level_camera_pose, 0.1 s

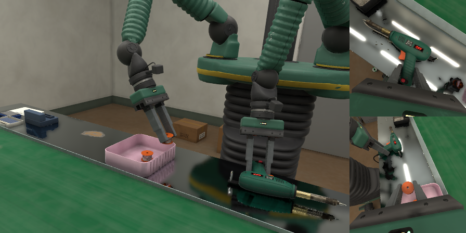R -6 283 736, 46 83 -30, -52 -2 -85, 34. L 250 354 688, -6 92 -39, -99 0 14, 38. Camera 373, 2 29 96, 100 -5 0
R499571434546583470448498415034 L562588422494592461401500514038

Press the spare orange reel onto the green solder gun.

R508571429549583472453498412000 L562588422494592461401500514029
